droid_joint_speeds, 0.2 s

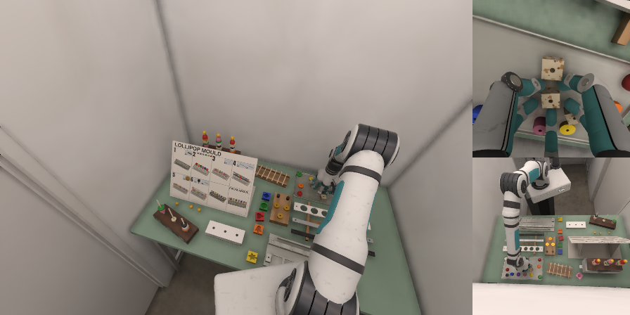R joints 36 56 84 0 39 -63, 550 -359 22, 1 0 -100, 90 44 1, 41, tips 0 -28 146, 27 -9 147, 17 23 146, -17 23 147, -27 -9 147. Torso joints 780. Base. Camera 23 173 878, 69 -10 -72, -14 -99 0

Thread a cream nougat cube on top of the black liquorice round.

[0.00, 0.00, 0.00, 0.00, 0.00, 0.00, 0.76, 0.000, 0.010, 0.005, -0.019, 0.010, 0.000, -0.010, -0.010, 0.005, 0.009, -0.015, 0.000, 0.020, 0.005, 0.000, 0.000, 0.000, 0.000, 0.00]
